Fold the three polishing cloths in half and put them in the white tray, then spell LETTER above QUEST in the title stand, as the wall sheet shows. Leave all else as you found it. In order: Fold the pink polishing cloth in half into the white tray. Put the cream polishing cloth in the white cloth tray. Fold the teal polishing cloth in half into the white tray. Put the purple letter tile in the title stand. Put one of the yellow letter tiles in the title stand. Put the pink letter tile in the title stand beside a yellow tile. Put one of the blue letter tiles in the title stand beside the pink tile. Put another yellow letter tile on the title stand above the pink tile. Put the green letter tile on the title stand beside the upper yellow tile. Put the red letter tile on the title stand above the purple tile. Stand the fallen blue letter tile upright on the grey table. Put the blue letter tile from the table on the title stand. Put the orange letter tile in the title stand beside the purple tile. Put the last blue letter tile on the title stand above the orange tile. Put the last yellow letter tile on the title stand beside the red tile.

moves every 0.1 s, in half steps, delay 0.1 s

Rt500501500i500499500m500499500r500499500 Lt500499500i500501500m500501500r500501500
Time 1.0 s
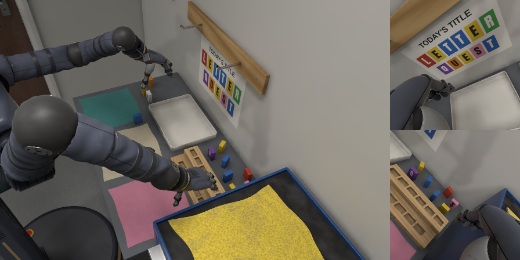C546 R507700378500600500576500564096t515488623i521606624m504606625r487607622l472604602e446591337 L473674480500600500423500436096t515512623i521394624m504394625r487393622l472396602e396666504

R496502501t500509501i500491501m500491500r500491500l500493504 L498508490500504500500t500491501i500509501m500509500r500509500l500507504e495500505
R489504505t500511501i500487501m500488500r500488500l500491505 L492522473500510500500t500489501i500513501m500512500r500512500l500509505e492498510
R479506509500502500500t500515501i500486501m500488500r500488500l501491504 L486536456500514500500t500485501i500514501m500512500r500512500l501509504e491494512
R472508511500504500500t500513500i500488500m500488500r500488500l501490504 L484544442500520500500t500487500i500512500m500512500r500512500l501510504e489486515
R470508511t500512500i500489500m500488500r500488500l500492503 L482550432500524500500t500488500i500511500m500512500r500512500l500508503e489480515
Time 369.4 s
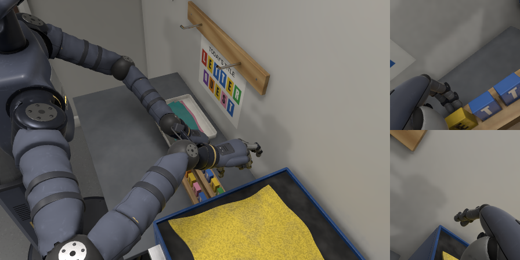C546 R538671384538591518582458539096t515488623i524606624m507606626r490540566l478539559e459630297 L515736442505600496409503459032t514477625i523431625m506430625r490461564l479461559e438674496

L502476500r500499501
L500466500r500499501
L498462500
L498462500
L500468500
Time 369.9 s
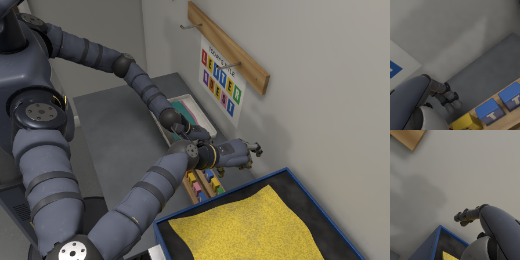C546 R538671384538591518582458539096t515488623i524606624m507606626r490540566l478539559e459630297 L515729442505600496409503460031t515476625i523431625m506430625r490460566l478461560e439672497

L500474500e508484506
L500486500
L500496500
hold
hold
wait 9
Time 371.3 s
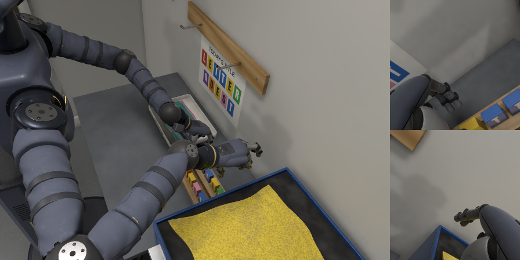C546 R538671384538591518582458539096t515488623i524606624m507606626r490540566l478539559e459630297 L515723442505600496409503459031t515476625i523431625m506430625r490460566l478461560e441669499

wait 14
L484486504500504498500t500501500i500499500m500499500
L469470509499510494500t500509500i500490500m500491500
L456460514498514492500t500518500i500482500m500482500
L442460518498516490500t500524500i500476500m500476500
L437466521498516490500t500526499i500474499m500474500
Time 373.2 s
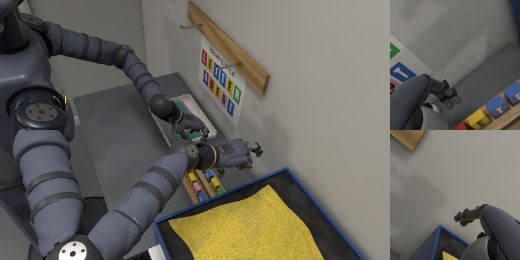C546 R538671384538591518582458539096t515488623i524606624m507606626r490540566l478539559e459630297 L507716444509599495406507467055t515488625i523418626m506418626r490460566l478461560e437668506

L436474523500518490500t500520498i500481499m500480500e460490565
L432480524500518490500e454488568
L428482527498518490500
L427482529498518490500
L428482527500518490500
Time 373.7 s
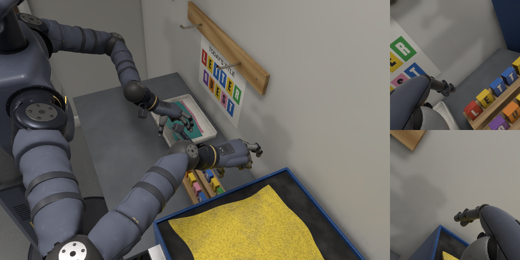C546 R538671384538591518582458539096t515488623i524606624m507606626r490540566l478539559e459630297 L489709451519598491403517483096t515511623i523396625m506394626r490460566l478461560e425666524

L430480527500518490500
L434480526498518490500
L447486521498516492500e445478544
L464490515499510496500e464482529
L483494508500504498500
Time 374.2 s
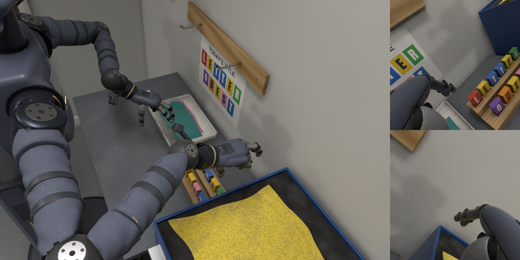C546 R538671384538591518582458539096t515488623i524606624m507606626r490540566l478539559e459630297 L472704457526596486404526498096t515512623i523396625m506394626r490460566l478461560e407663539

L496498501
hold
hold
hold
hold
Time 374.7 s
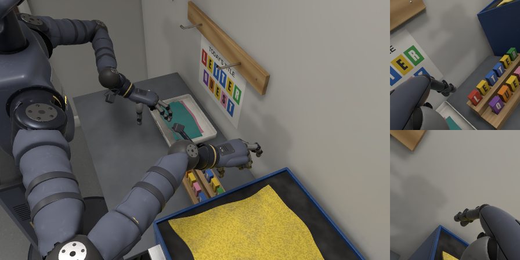C546 R538671384538591518582458539096t515488623i524606624m507606626r490540566l478539559e459630297 L471704458527595486404527499096t515512623i523396625m506394626r490460566l478461560e405662541

hold
hold
hold
hold
hold
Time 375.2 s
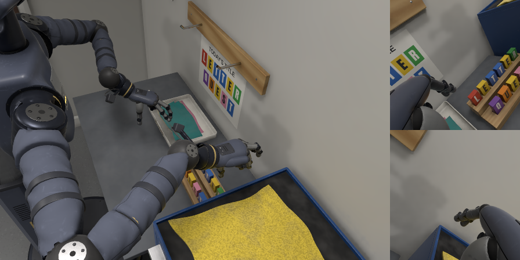C546 R538671384538591518582458539096t515488623i524606624m507606626r490540566l478539559e459630297 L471704458526595486404527499096t515512623i523396625m506394626r490460566l478461560e405662541

hold
hold
hold
hold
hold
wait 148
done
